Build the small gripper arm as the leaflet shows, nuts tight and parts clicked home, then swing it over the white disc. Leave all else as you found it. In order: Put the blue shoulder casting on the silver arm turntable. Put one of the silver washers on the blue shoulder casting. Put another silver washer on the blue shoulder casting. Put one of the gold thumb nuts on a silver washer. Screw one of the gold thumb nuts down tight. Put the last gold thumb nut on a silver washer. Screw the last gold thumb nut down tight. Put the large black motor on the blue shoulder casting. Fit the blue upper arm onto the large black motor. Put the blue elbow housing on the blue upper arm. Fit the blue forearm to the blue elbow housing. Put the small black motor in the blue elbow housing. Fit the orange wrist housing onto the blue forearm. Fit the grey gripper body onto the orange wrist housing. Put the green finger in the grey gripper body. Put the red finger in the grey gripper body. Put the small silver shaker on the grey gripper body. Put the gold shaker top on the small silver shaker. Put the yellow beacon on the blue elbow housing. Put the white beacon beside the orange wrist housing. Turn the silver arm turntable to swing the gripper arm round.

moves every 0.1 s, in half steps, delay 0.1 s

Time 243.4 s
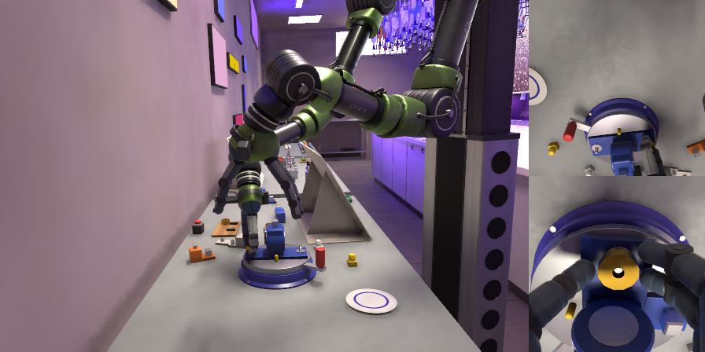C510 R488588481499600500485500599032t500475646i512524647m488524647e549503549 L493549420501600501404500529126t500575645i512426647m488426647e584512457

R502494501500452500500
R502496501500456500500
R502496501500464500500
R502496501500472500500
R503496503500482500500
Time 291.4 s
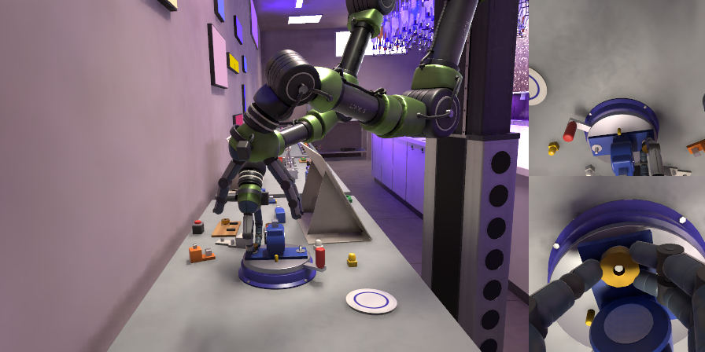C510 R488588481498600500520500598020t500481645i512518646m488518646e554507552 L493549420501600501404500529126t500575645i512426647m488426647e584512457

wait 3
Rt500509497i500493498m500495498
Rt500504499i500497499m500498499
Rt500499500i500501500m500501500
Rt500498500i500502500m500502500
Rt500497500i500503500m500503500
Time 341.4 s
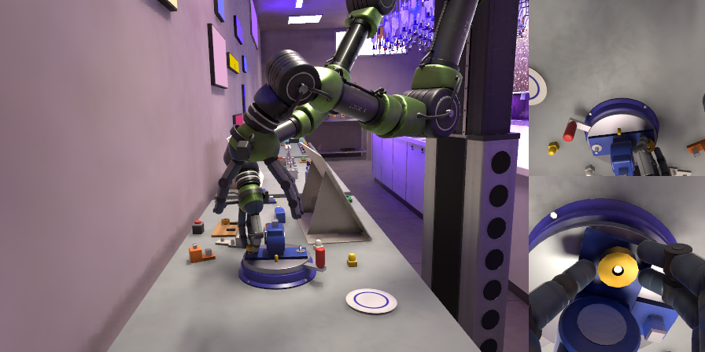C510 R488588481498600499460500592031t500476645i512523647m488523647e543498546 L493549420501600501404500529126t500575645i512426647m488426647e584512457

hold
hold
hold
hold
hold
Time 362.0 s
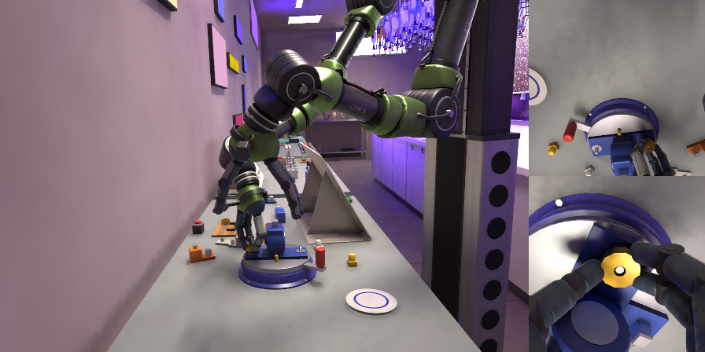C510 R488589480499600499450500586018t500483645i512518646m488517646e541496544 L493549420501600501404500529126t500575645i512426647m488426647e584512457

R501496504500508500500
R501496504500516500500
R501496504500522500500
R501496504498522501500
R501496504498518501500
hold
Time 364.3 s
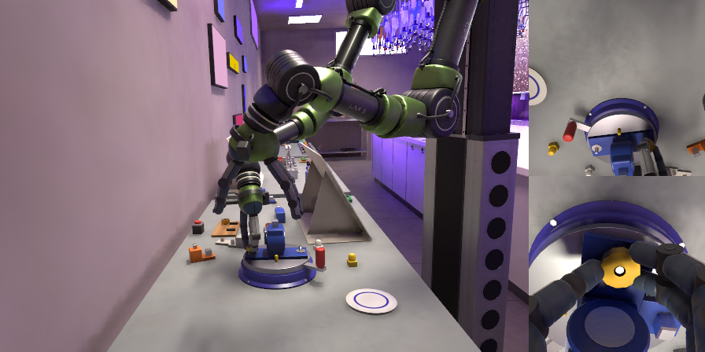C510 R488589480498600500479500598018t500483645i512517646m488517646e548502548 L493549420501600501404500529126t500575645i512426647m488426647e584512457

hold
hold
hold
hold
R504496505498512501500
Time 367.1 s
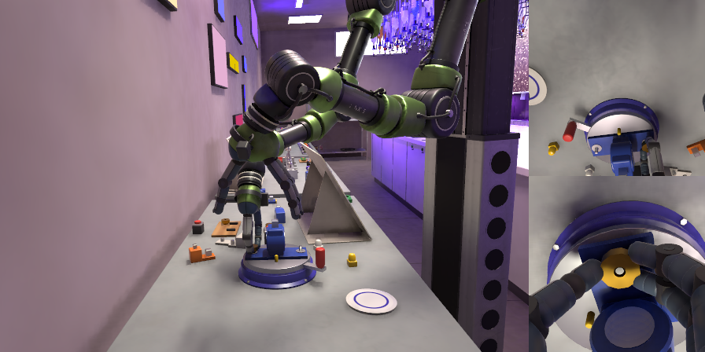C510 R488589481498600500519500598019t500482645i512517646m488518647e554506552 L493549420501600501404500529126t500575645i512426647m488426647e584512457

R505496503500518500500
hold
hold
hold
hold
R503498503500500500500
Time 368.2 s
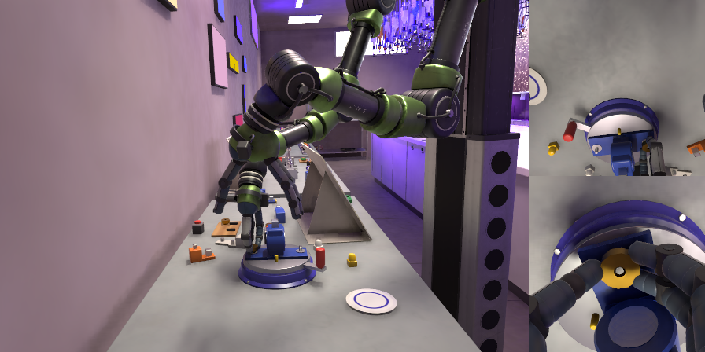C510 R488589481498600501522500597019t500482645i512517646m488518647e554507552 L493549420501600501404500529126t500575645i512426647m488426647e584512457

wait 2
Rt500519492i500485494m500483493
Rt500506498i500496498m500495498
Rt500499500i500501500m500501500
Rt500498500i500502500m500502500
Rt500497500i500503500m500503500
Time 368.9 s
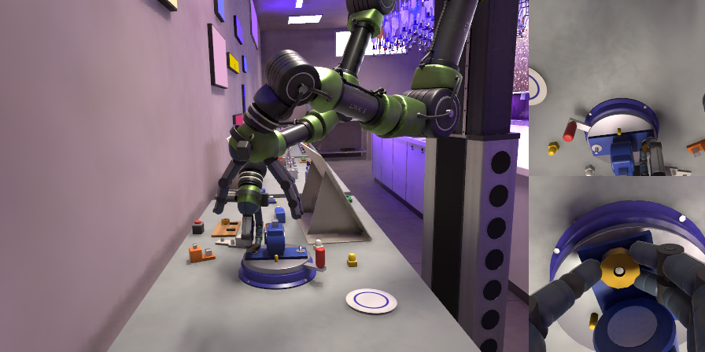C510 R488589481498600501522500598021t500480645i512518646m488519647e554506552 L493549420501600501404500529126t500575645i512426647m488426647e584512457

Rt500496500i500504500m500504500
R501498502t500491500i500509500m500508500
Rt500493500
Ri500505500
Rt500499500
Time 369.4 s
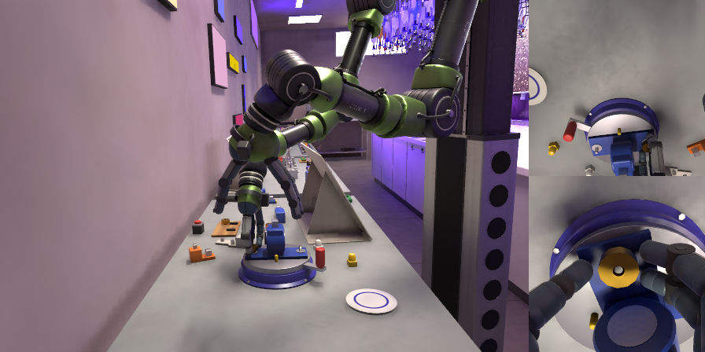C510 R488589481498600501523499597039t500471645i512527647m488527647e554507552 L493549420501600501404500529126t500575645i512426647m488426647e584512457

hold
hold
R503486503500506500500
R503472503498510499500
R505458503
R503450503
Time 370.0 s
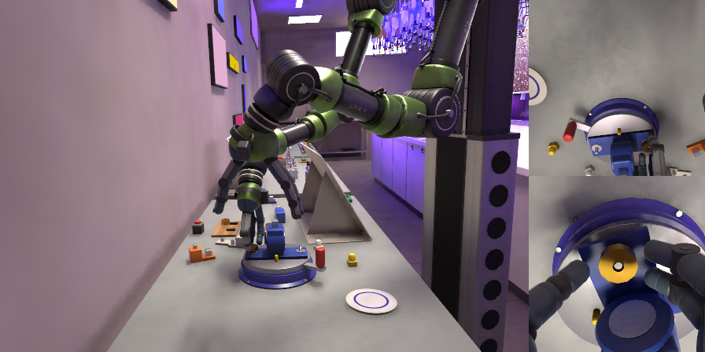C510 R488585481499600500527500596040t500471645i512528647m488528647e556508553 L493549420501600501404500529126t500575645i512426647m488426647e584512457

R498456513500492500500
R488468522500480500500
R477480536499468498500
R472488544499460496500
R474492552501454496500
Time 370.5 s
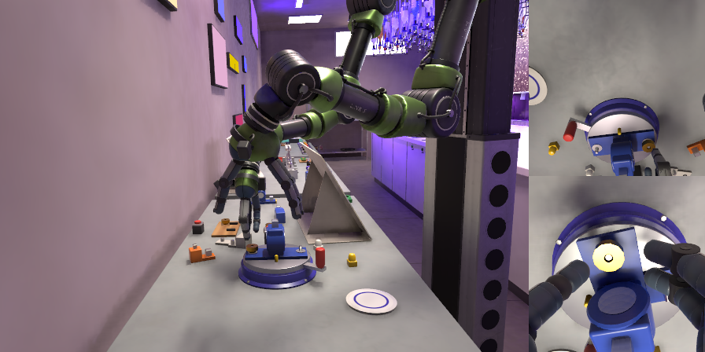C510 R486579484499600500516500599040t500471645i512528647m488528647e556508555 L494549420501600501404500529126t500575645i512426647m488426647e584512457

R479498556501452496500
R484500557499450496500
R482502558499450498500
R481502554499450498500
R480502552500450500500
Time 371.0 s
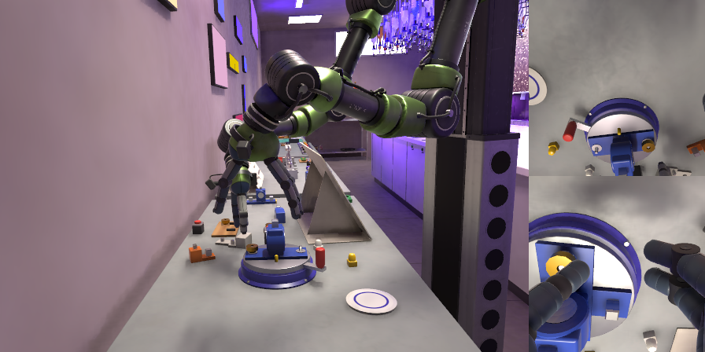C510 R481580496501600500478500598040t500471645i512528647m488528647e548505557 L494549420501600501404500529126t500575645i512426647m488426647e584512457

R479502548499450502500
R480506550499452502500
R479504548499452504500
R480504550499452504500
R481504549499450504500
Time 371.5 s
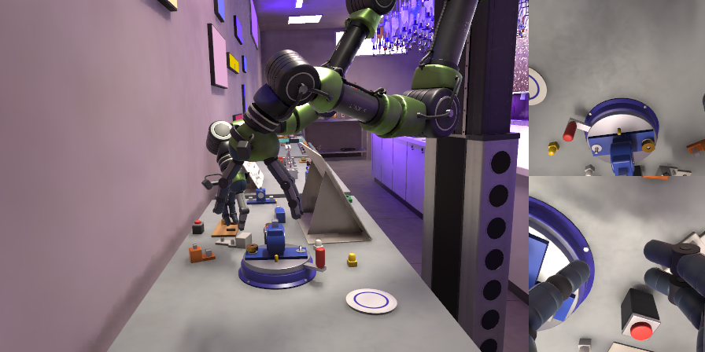C510 R476581506499600499446500584040t500471645i512528647m488528647e542502558 L493549420501600501404500529126t500575645i512426647m488426647e584512457

R483506553499450504500
R485508553501450504500
R486506552501452504500
R488506552501452504500
R491506553501450504500
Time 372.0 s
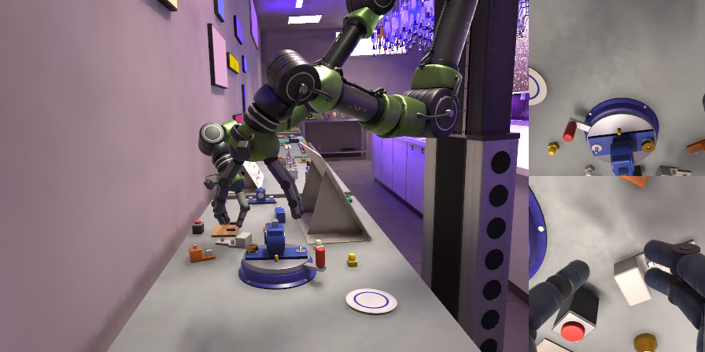C510 R472583516496600498420498560040t500471645i512528647m488528647e536499559 L493549420501600501404500529126t500575645i512426647m488426647e584512457

R491504553503450503500
R494504550503450503500
R495506552502452501500
R495508554502452501500
R496508556502452501500
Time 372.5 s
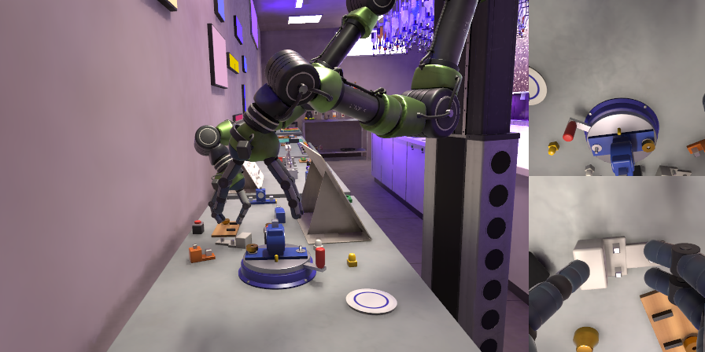C510 R471584526495600498405496532040t500471645i512528647m488528647e533497560 L493549420501600501404500529126t500575645i512426647m488426647e584512457

R497508553504450501500
R497508553504450499500
R497506553504450499500
R497506553504450499500
R497504553504450499500
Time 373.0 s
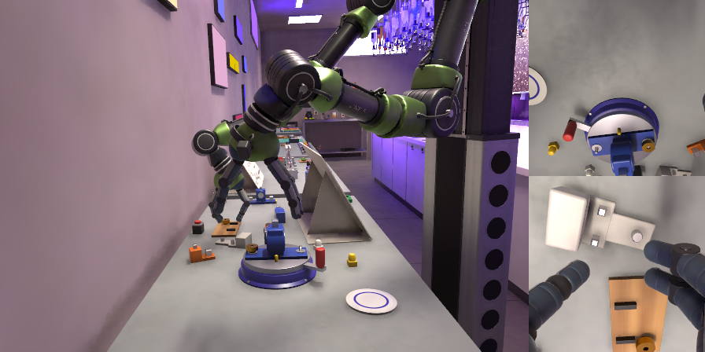C510 R469586536496600498400496497040t500471645i512528647m488528647e530495561 L493549420501600501404500529126t500575645i512426647m488426647e584512457

R495502554504452499500
R495502554502452499500
R497502553502452499500
R499504552501450498500
R499506551503450497500
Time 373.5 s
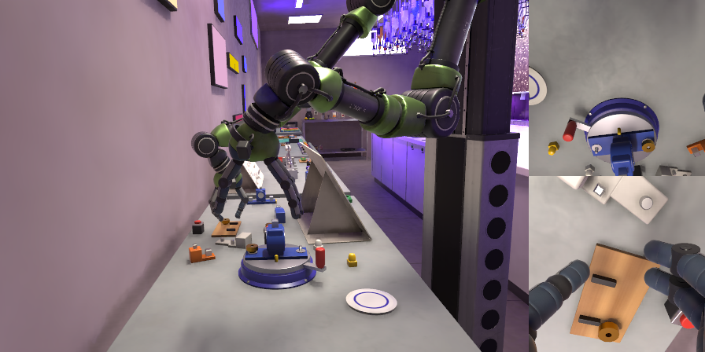C510 R468587548497600497409497459040t500471645i512528647m488528647e530495564 L493549420501600501404500529126t500575645i512426647m488426647e584512457

R497506551503450497500
R496506549501452498500
R496506549501452498500
R498506549502450499500
R499506551502450499500
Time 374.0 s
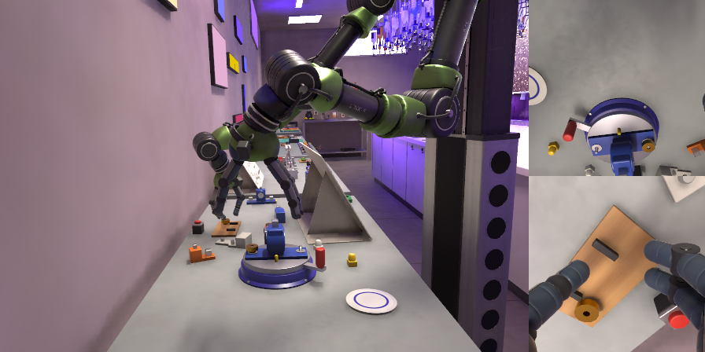C510 R467589557500600498426499433040t500471645i512528647m488528647e530496566 L493549420501600501404500529126t500575645i512426647m488426647e584512457

R497504553500450500500
R498502555499452498500
R498502555499452498500
R497502553502450499500
R499502552502450499500
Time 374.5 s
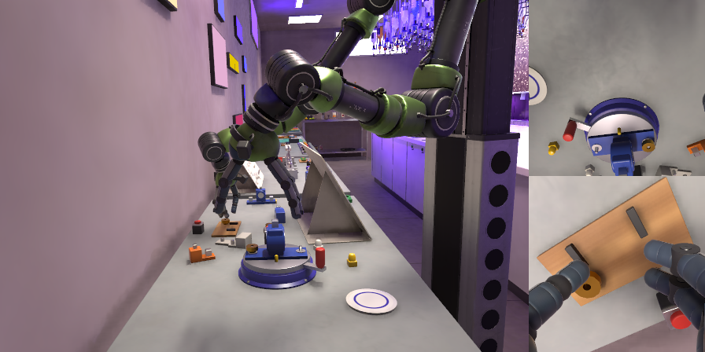C510 R466590568502600498454499411040t500471645i512528647m488528647e535501570 L493549420501600501404500529126t500575645i512426647m488426647e584512457

R503500551501450502500
R504498549501454502500
R506498548501458502500
R505508538501466502500
R504520528501476502500
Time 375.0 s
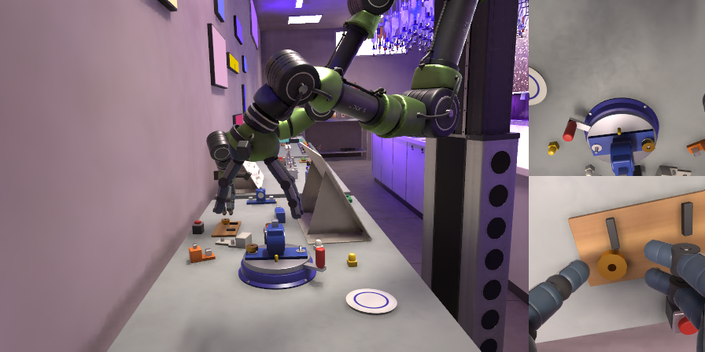C510 R466590578503600499485499401040t500471645i512528647m488528647e543506574 L493549420501600501404500529126t500575645i512426647m488426647e584512457

R503520516501486502500
hold
hold
hold
hold
hold
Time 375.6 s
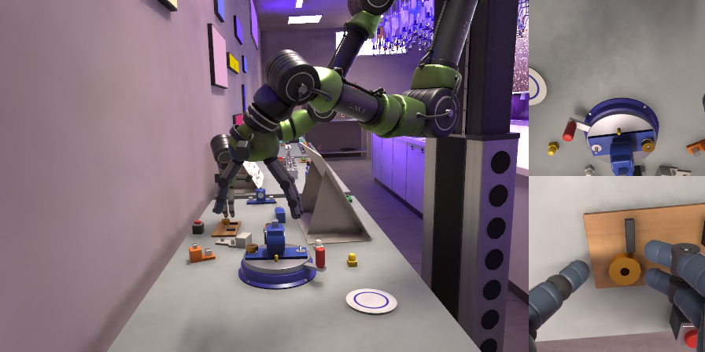C510 R466593580502600499494499400040t500471645i512528647m488528647e546508575 L493549420501600500404500529126t500575645i512426647m488426647e584512457

hold
hold
R502498499
hold
R502498499
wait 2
R498502501
R492506500500498500500
R487508498
R485510498502496501500
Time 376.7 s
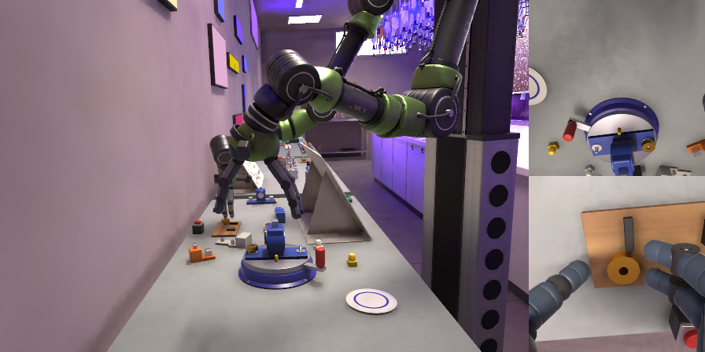C510 R465594580502600499494499400040t500471645i512528647m488528647e545507575 L493549420501600500404500529126t500575645i512426647m488426647e584512457

R484516496
R487520498
R491522498
R496522501
R499520502
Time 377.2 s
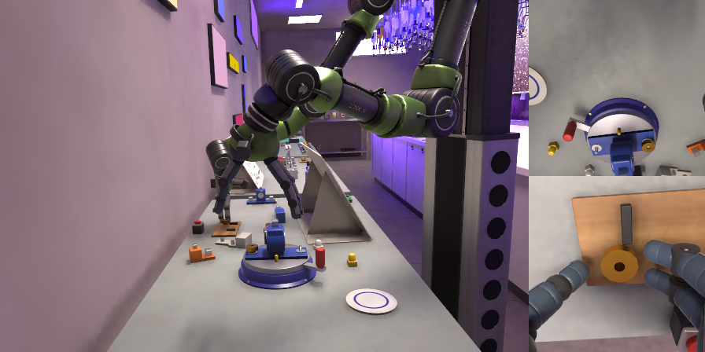C510 R462598580501600500496500400040t500471645i512528647m488528647e539503574 L493549420501600500404500529126t500575645i512426647m488426647e584512457

R501516502
hold
R504504501
hold
hold
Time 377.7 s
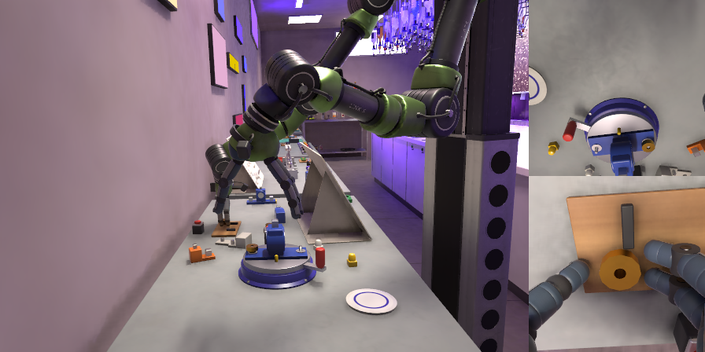C510 R462601580501600500495500400040t500471645i512528647m488528647e535501573 L493549420501600500404500529126t500575645i512426647m488426647e584512457

R502498501
Rt500504500i500496500m500496500
R501496502t500505500i500495500m500495500
R501494502t500505500i500495500m500495500
Rt500505500i500495500m500495500
Rt500505500i500495500m500495500
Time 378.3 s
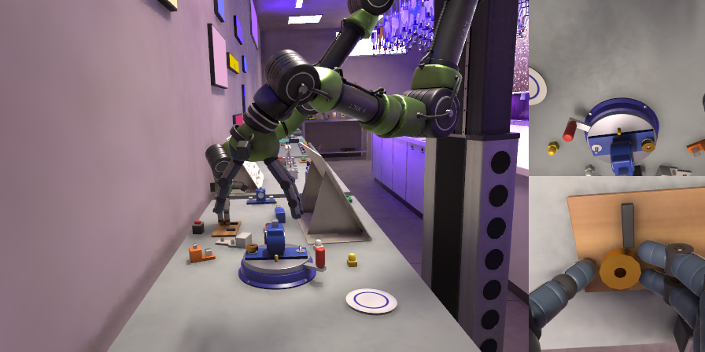C510 R462600580501600500495500400030t500476645i512523647m488523647e535501573 L493549420501600501404500529126t500575645i512426647m488426647e584512457

Rt500505500i500495500m500495500
Rt500505500i500495500m500495500
Rt500501500i500499500m500499500
Rt500506498i500496498m500495498
Rt500511496i500491497m500491497
Rt500515494i500488496m500488496
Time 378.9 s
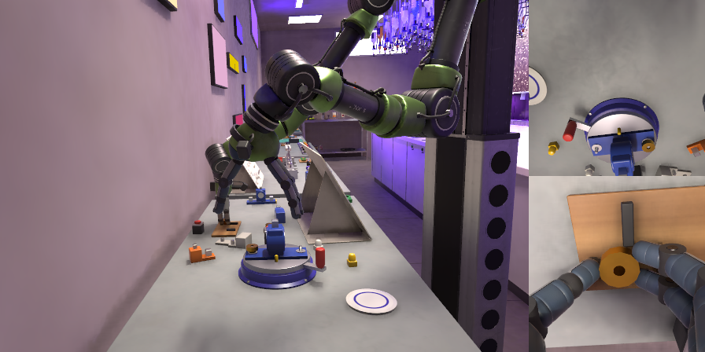C510 R462600580501600500495500400022t500480645i512519646m488520647e535501573 L493549420501600501404500529126t500575645i512426647m488426647e584512457

hold
Rm500487495
R502484499t500511496i500491497m500488496
R501462498t500509497i500492498m500490497
R504438484499498498500
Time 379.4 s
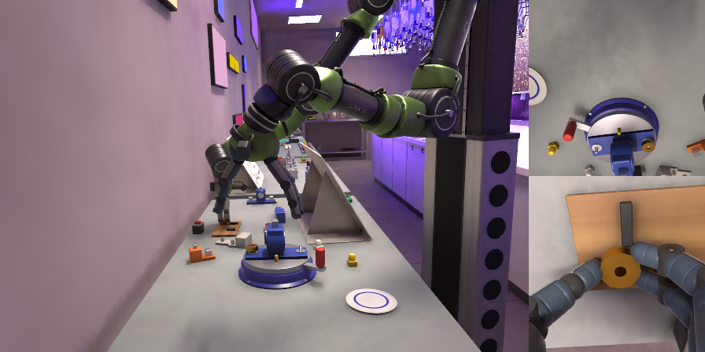C510 R462599580501600500496500400020t500482645i512518646m488519647e537502574 L493549420501600500404500529126t500575645i512426647m488426647e584512457

R508418464501496496500
R514410442500494494500t500510497
R521410423500492494500t500511496i500490497m500488496
R532418411500488494500t500513495i500489496m500487496
R540426404498484494500t500514495
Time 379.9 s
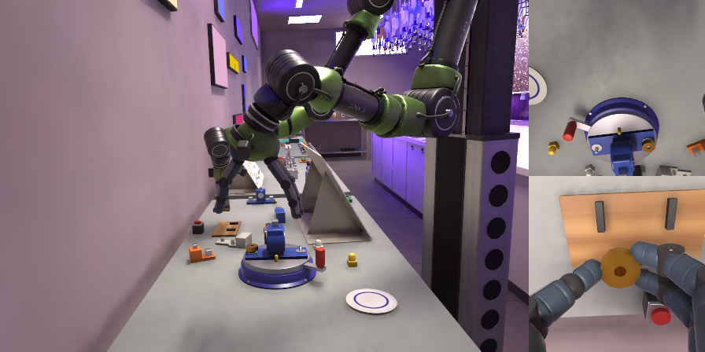C510 R464583570504600501499501400021t500481645i512518646m488519647e545507571 L494549420501600500404500529126t500575645i512426647m488426647e584512457

R550436401496480495500
R555440398497478497500
R561448398496476499500
R564456399496472501500
R569466402494470502500
